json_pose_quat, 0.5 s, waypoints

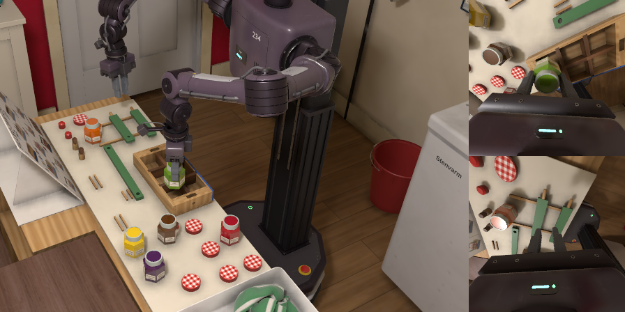R 395 -329 136, 0 18 -98, -94 -34 -6, 22. L 422 96 143, 0 0 -100, -49 -87 0, 50. Base. Camera 1030 1237 1280, -44 -63 -64, -85 53 7
{"right": {"position": [0.395, -0.329, 0.136], "rotation": [0.075, -0.816, 0.570, 0.051], "gripper": 0.022}, "left": {"position": [0.422, 0.096, 0.143], "rotation": [0.001, -0.967, 0.254, 0.000], "gripper": 0.050}, "base": [0.000, 0.000, 0.000]}

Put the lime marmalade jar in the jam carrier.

{"left": {"position": [0.420, 0.090, 0.122], "rotation": [-0.001, -0.967, 0.254, -0.001], "gripper": 0.041}}
